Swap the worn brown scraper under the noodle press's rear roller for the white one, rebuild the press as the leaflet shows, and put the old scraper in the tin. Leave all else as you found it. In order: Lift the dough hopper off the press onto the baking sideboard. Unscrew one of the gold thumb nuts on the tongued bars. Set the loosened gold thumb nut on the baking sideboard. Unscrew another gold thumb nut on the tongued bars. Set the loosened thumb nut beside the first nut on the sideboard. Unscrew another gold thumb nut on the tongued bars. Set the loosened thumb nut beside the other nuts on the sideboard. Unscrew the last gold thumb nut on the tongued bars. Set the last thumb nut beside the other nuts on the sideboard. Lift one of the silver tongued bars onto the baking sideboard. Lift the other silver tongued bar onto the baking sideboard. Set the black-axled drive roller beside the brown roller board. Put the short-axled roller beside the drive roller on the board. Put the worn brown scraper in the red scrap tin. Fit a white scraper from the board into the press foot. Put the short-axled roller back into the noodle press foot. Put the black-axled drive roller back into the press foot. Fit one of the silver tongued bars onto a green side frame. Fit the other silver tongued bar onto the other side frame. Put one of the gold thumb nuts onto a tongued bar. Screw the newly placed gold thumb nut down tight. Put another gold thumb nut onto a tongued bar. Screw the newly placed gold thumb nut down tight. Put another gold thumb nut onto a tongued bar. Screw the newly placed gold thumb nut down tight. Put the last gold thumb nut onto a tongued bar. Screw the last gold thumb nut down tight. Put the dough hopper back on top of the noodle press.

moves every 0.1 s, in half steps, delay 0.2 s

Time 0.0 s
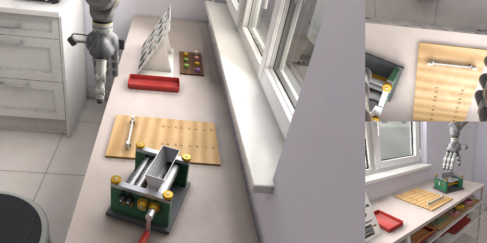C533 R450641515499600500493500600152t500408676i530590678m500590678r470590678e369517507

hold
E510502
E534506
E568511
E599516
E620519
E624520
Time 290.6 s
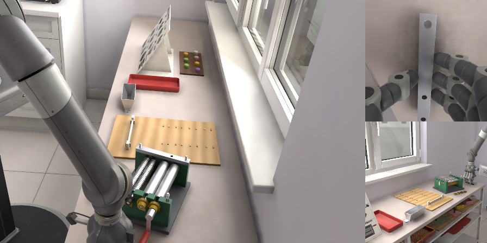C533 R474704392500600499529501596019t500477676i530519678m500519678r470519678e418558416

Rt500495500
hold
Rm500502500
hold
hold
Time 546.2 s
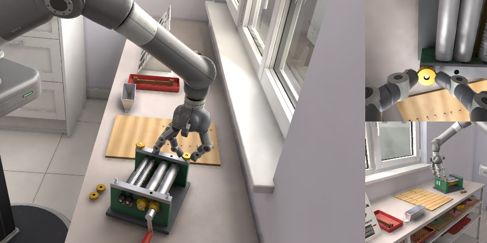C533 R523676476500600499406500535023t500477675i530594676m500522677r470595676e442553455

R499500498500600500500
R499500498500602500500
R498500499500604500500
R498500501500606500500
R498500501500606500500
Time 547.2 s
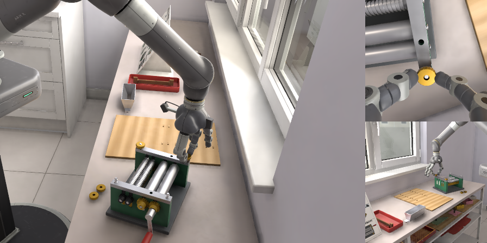C533 R522676476499600500565500576023t500477675i530594676m500522677r470595676e442549471

R497500505500606500500
R497500505500606500500
R499500504500606500500
R499498504500604500500
R499500504500582500500
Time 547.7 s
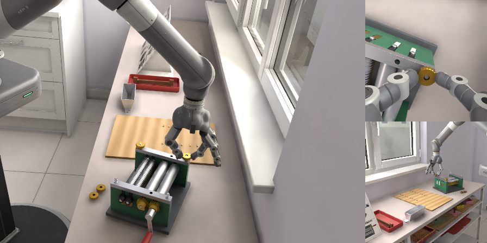C533 R522676477500600501598500483023t500477675i530594676m500522677r470595676e442548481

R499502504500554500500
R499502504500560500500
R501502504500584500500
R502500506500598500500
R501500504500602500500
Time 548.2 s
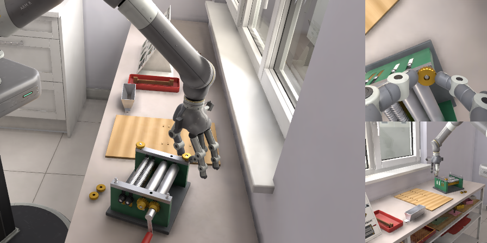C533 R522676477500600500561500420023t500477675i530594676m500522677r470595676e443549488

R501502504500602500500
R503502503500602500500
R503500503500602500500
R502500501500602500500
R502502501499602498500
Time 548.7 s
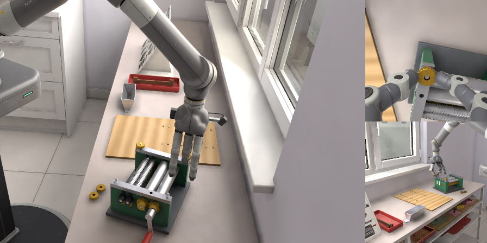C533 R523676477500600500457500410023t500477675i530594676m500523677r470595676e443552499

R502502501499602498500
R502500501500602500500
R502502499500602500500e504528546
R500502500500600500500
R500500500500602500500
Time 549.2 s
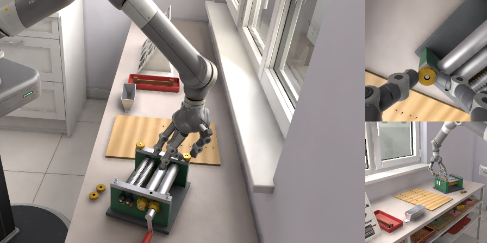C533 R523676476501600500401501487023t500477675i530594676m500523677r470595676e444557510

R500500500500602500500
R500500500500598500500
R500500500500566500500
hold
R500500500500504500500
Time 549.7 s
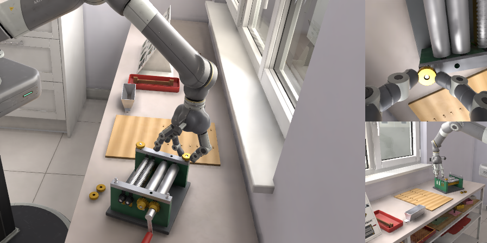C533 R523676476500600500421500561023t500477675i530594676m500523677r470595676e444564519

hold
hold
R498500499t500507498m500487496
R496500499t500503499m500495498
Rt500499500m500501500
R496502499499492502500t500498500m500502500
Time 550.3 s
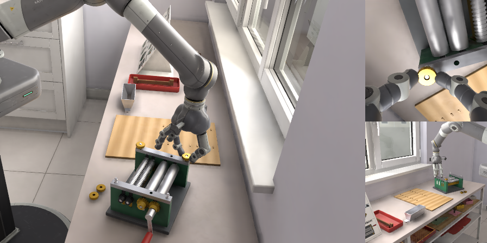C533 R523676475500600500421501561023t500477675i530594676m500523677r470595676e444564520

R496502499499454502500t500498500m500503500
R498502501500414500500t500497500m500504500
R500500500502396499500t500496499i500504498m500503500r500504498
R500498500500392500500
R500498500500392500500
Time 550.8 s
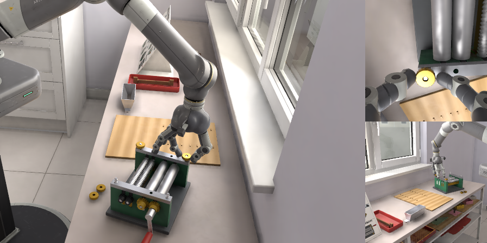C533 R522676476500600499401500510032t500472676i530595676m500527677r470595676e444560514

R500498500500394500500t500498500i500512494m500501500r500513493
R499498498500394500500t500499501i500515492r500516490
R500498500501394502500i500520488r500516490
R500500500501396502500m500501501r500514490
R500500500502396499500i500512491r500510492
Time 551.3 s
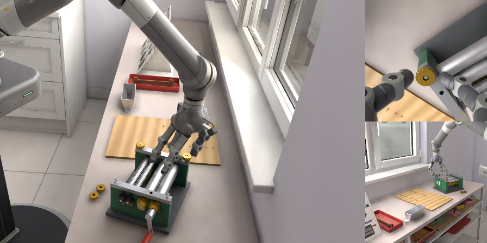C533 R523676476500600499441499419036t500469676i530612667m500528677r470612666e443553503

R500500500502394499500i500507494r500508494
R500498500500394500500r500505496
R500500500500394500500
R500500500501394502500
R499498498501394502500r500502498
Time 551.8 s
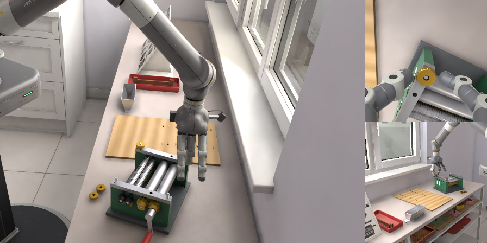C533 R522676477501600500539500408037t500469676i530624658m500529678r470624658e443549491

R499498498502394499500
R498500499502394499500
R498500499500394500500
R500500500501394502500
R500500500501396502500
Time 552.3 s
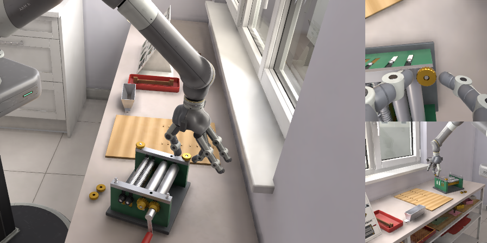C533 R522676477500600501597500477037t500469676i530624657m500529678r470623659e442548480

R500500500500396500500
R500500500500394500500
R500500500500394500500
R500500500500394500500
R500500500500394500500
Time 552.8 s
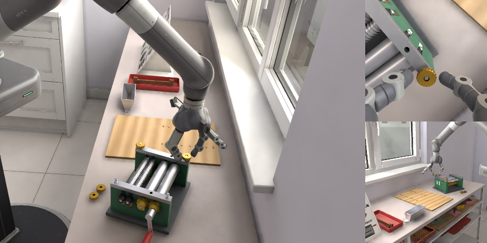C533 R521676476499600500562500579037t500469676i530624657m500529678r470623659e442549470

R500500500501394502500
R499500498501394502500
R500500500500394500500
R500500500500396500500
R500500500500398500500
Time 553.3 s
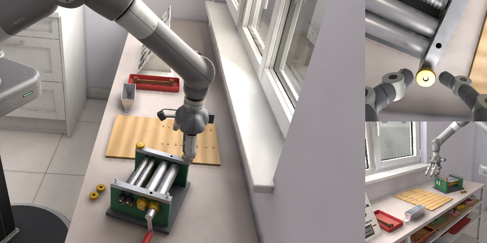C533 R522676475499600499474501596037t500469676i530624657m500529678r470623659e442551461

R500500500500400500500
R500500500500402500500e499516465
R500500500501434502500
R499500498502476499500
hold
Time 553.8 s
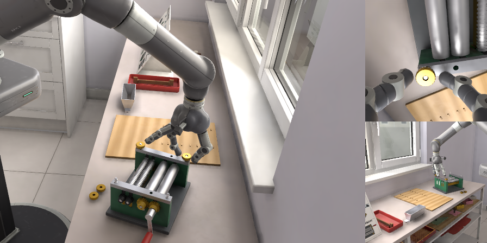C533 R522676476500600499406500534037t500469676i530624657m500529678r470623659e442554453

R500498500500502500500
hold
hold
R498500501t500503500m500497500r500502498
Rt500505500m500494500
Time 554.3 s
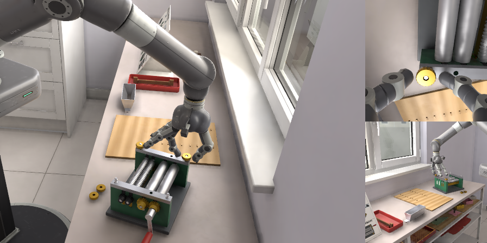C533 R523676475500600499405500530037t500469676i530624657m500529678r470623659e442554453

Rt500505500
Rt500505500m500494500
R500500500t500500499m500494500
Rt500502499m500496498
Rt500506498i500496503m500491496r500500499
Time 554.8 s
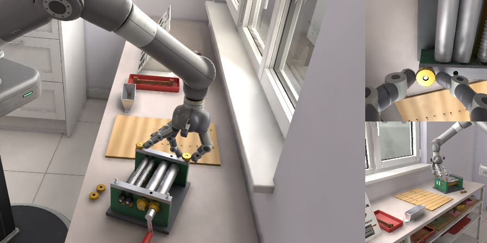C533 R522676476500600499405500530027t500473676i530624657m500523679r470622660e441554453

Rt500511497i500493506m500485494r500496503
Rt500512496i500492506m500484494r500493506
Rt500511497i500492506r500493505
Ri500492506r500495503
Ri500492505r500496503
Ri500492505r500493504
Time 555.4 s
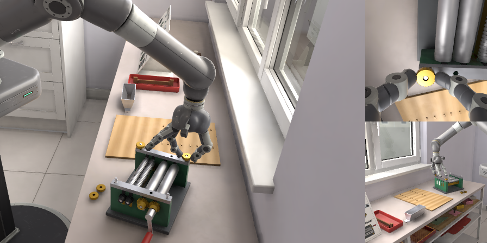C533 R522676476500600499405500530025t500474675i530615664m500522678r470612667e442554453

R500500500500502500500i500492505r500493504
R500500500500536500500i500492505r500496502
R500500500500578500500i500492505r500495502
R500500500500598500500i500491504r500495503
R500500500500600500500i500493503r500494503
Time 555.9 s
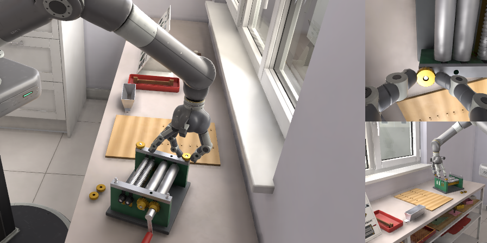C533 R522676475500600499413500549025t500475676i530603672m500522678r470604672e442553455

R500500500500600500500r500495503
R500500500500602500500
R500500500500604500500
R498500499500604500500
R498500499498606501500
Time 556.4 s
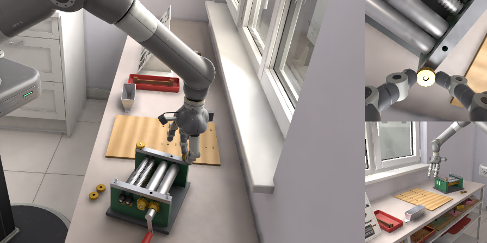C533 R522676476499600500503500600024t500475676i530595676m500522678r470597676e442550463

R498498501498606501500
R498498501500606500500
R498500501500606500500
R498500499500608500500
R498498501500608500500
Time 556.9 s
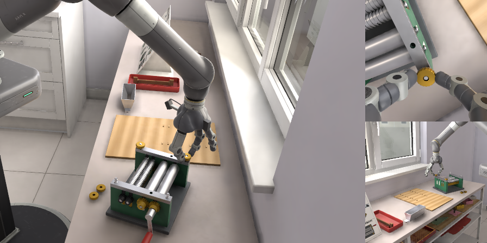C533 R522676476499600500581500558024t500475676i530595676m500523678r470597676e442549472

R498498501500606500500
R498500501500606500500
R498500501500590500500
R498500501500560500500
R498502499500556500500
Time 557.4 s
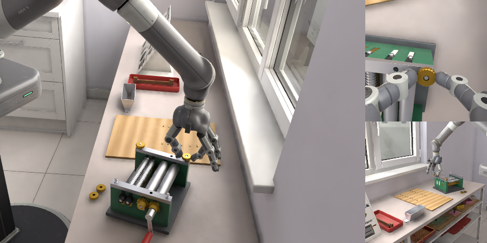C533 R522676477500600501592500461024t500475676i530595676m500523678r470596676e443548481

R498502499500578500500
R498500501498596501500
R501500502498602501500
R500500500500602500500
R500500500500602500500
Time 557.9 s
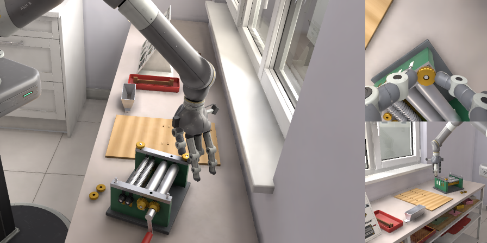C533 R522676477500600500530500405023t500476676i530595676m500522678r470596676e443549489

R500500500500602500500e500508531
R500500500499600498500
R500500500498600499500
R500500500498602501500
R500500500500602500500
